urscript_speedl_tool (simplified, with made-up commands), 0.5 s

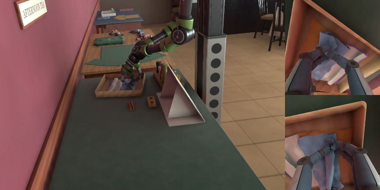R -104 712 1799, 3 100 -2, 99 -4 -16, 15, tips 0 -16 145, 12 15 147, -12 15 147. L -151 689 1638, -13 99 8, -93 -9 -37, 0, tips 0 -3 143, 12 -14 146, -12 -15 144. Base. Camera 743, -3 42 90, 100 7 0

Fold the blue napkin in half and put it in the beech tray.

right: speedl(in_tool([0.000, 0.001, 0.004, 0.01, 0.00, 0.00]), a=5)
right: rq_move(225)
right: set_thumb([0.000, 0.000, 0.000])
right: set_index([0.000, 0.000, 0.000])
right: set_middle([0.000, 0.000, 0.000])
left: speedl(in_tool([0.000, 0.000, 0.000, 0.00, 0.00, 0.00]), a=5)
left: rq_move(255)
left: set_thumb([0.000, 0.000, 0.000])
left: set_index([0.000, 0.000, 0.000])
left: set_middle([0.000, 0.000, 0.000])
set_base([0.000, 0.000, 0.000])
